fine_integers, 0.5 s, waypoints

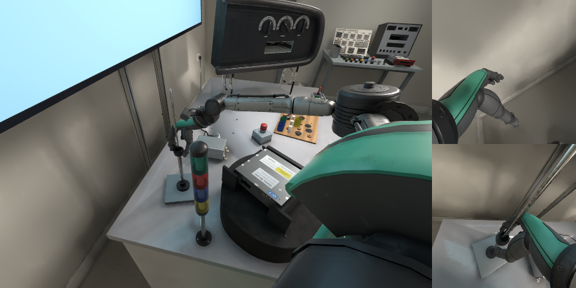R 526 -305 973, -6 30 -95, 99 15 -1, 40, tips 15 20 124, 24 75 126, 6 75 125, -10 41 59, -21 41 54. L 449 280 947, -1 0 -100, -82 -57 1, 96, tips 15 12 123, 21 -106 124, 4 -106 125, -13 -107 122, -28 -104 102. Base. Head -42 38. Camera 80 -58 1412, 56 -53 -64, -67 -74 2
52611,-30519,97284,-18840,-21823,-2804,3972,1528,2015,12405,2439,7460,12574,633,7515,12517,-951,4071,5883,-2133,4084,5363,44897,27967,94714,27811,-14515,-174,9600,1511,1199,12309,2107,-10567,12423,400,-10621,12529,-1251,-10689,12155,-2811,-10440,10220,0,0,0,-7321,6615

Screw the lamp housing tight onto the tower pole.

53079,-30629,97259,-7844,-27242,-1210,3192,1528,2415,12405,2341,7376,12475,630,6867,12488,-951,3971,6583,-2133,3884,5963,44923,27990,94686,27810,-14514,-179,9600,1511,1199,12309,2107,-10567,12423,400,-10621,12530,-1251,-10689,12155,-2811,-10440,10220,-15,-5,0,-7321,6615
